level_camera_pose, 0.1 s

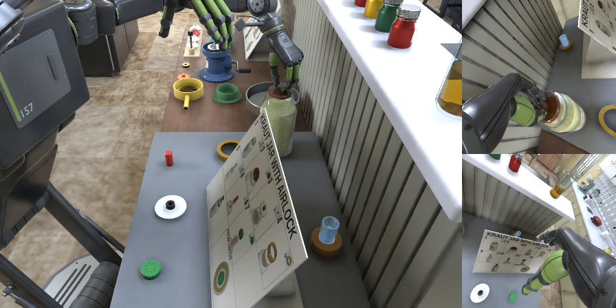R -61 241 604, 0 100 0, 95 0 -31, 96, tips 15 -12 123, 21 106 124, 4 106 125, -13 107 122, -28 104 102. L 144 507 911, 0 100 0, -67 0 74, 10, tips 14 -32 124, 23 -59 126, 6 -56 125, -10 -43 56, -22 -42 51. Base. Camera 1540, 0 64 77, 100 0 0
R485560401500600500595500469096t500500500i500500500m500500500r500500500l500500500 L536627478500600500433500574010t500500500i500500500m500500500r500500500l500500500 B500500500

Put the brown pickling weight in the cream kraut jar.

L536629478500600500433500574000t502480493i498512495m500507497
